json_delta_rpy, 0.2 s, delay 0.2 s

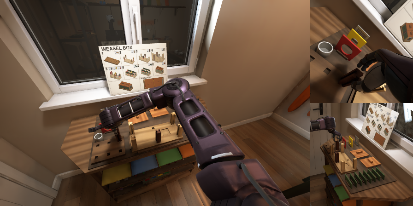R 556 -25 121, 0 0 -100, 99 -17 0, 35, tips 12 16 105, 21 63 106, 5 63 105, -9 33 56, -18 33 50. Base. Head -27 37. Camera 128 -41 588, 71 -36 -61, -46 -89 0

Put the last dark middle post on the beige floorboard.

{"arm": {"position": {"x": -0.2, "y": -0.1, "z": -1.4}}}
